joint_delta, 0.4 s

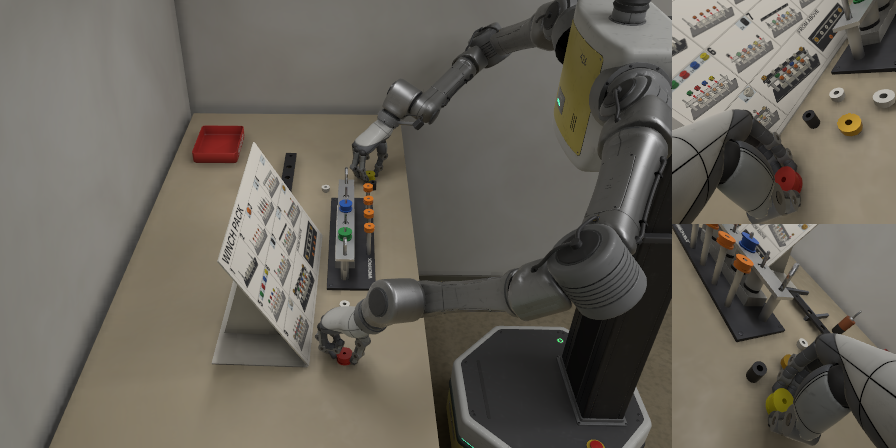R joints 19 62 -50 119 32 -46 34, 536 -277 17, 0 0 -100, 86 50 0, 20, tips 15 32 134, 26 67 135, 7 68 136, -11 43 68. L joints 43 75 -80 104 45 -19 35, 595 387 17, 0 0 -100, -87 50 0, 21, tips 15 -28 134, 26 -63 136, 7 -68 135, -11 -44 71. Torso joints 774. Base. Camera 582 1278 988, 3 -80 -59, -100 -3 0

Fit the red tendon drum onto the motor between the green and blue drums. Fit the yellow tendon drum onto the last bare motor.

R521514508534520468514485t501509498i499496499m499494498r500501495 L522517518563497444530483t500491499i499505498m500504499r500500494 B500500500
